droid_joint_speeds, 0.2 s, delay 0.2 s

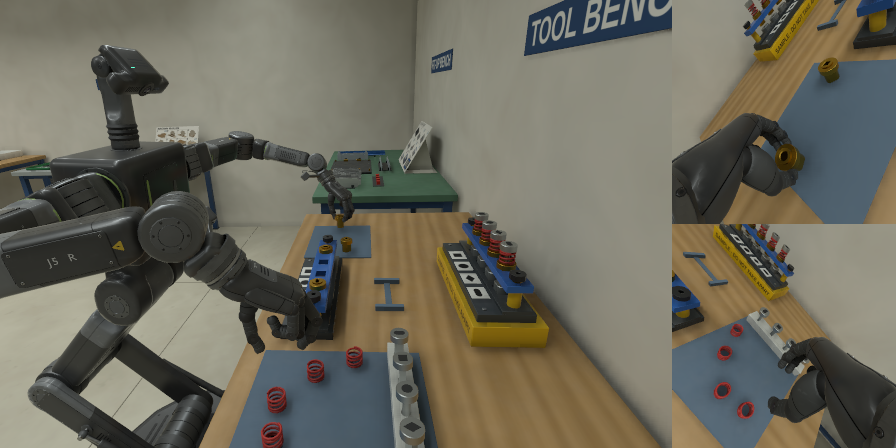R joints 117 84 -106 103 93 -60 1, 463 -423 1021, 0 0 -100, 95 30 0, 44, tips 15 17 124, 24 76 125, 7 76 125, -10 41 67, -21 40 59. L joints 102 80 -113 86 114 -43 -35, 481 468 895, 1 0 -100, -87 49 -1, 32, tips 15 -24 124, 24 -71 125, 6 -70 125, -9 -41 58, -21 -41 52. Torso joints 282. Base. Camera 591 -853 1359, -9 93 -35, 100 8 -4

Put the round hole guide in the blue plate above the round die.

[0.00, 0.00, 0.00, 0.00, 0.00, 0.00, 0.00, 0.54, 0.000, 0.000, 0.000, 0.000, 0.000, 0.000, 0.000, 0.000, 0.000, 0.000, 0.000, 0.000, 0.000, 0.000, 0.000, 0.02, 0.01, 0.03, 0.01, -0.02, -0.04, 0.02, 0.82, 0.000, 0.000, 0.000, 0.000, 0.000, 0.000, 0.000, 0.000, 0.000, 0.000, 0.000, 0.000, 0.000, 0.000, 0.000, 0.000, 0.000, 0.000, 0.00]
